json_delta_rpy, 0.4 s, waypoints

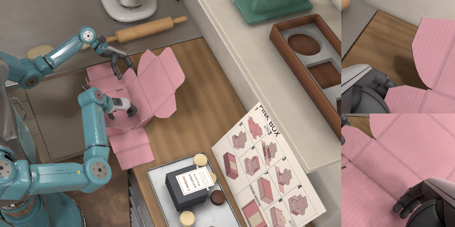R 481 59 938, 2 7 -100, 100 -2 2, 50, tips 15 14 125, 21 79 125, 4 79 125. L 558 232 948, 4 -86 -50, -87 -28 41, 49, tips 15 -15 124, 21 -79 125, 4 -79 126. Base. Camera 242 -851 2353, 25 50 -83, 93 -37 6

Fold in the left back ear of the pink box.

{"right": {"position": {"x": -0.3, "y": -1.3, "z": -13.0}, "rotation": {"roll": 0.1, "pitch": 0.0, "yaw": -0.1}, "thumb": {"thumb_x": -0.1, "thumb_y": -0.4, "thumb_z": -0.2}, "index": {"index_x": 0.0, "index_y": -0.2, "index_z": -0.2}, "middle": {"middle_x": 0.0, "middle_y": 0.1, "middle_z": 0.0}}, "left": {"position": {"x": -0.1, "y": 0.0, "z": 0.0}, "grip": 0.52, "thumb": {"thumb_x": 0.1, "thumb_y": 0.3, "thumb_z": 0.0}, "index": {"index_x": 0.0, "index_y": -0.2, "index_z": 0.0}, "middle": {"middle_x": 0.0, "middle_y": -0.2, "middle_z": 0.0}}, "base": {"forward": -0.1, "left": 0.0, "turn_left": 0.0}}
